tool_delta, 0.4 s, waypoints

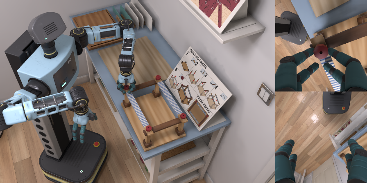R -221 1122 731, 0 100 0, 36 0 93, 112, tips 19 -66 131, 19 66 131, -19 66 131, -19 -66 131. L -45 1251 1074, 0 100 0, 100 0 1, 25, tips 19 20 131, 19 -21 131, -19 -12 129, -19 13 128. Base. Camera 2259, 1 76 65, 100 -1 0

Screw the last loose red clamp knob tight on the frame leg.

R500500500 L510483499501499626486t499495499i500507498m500496501r500505501 B500500500
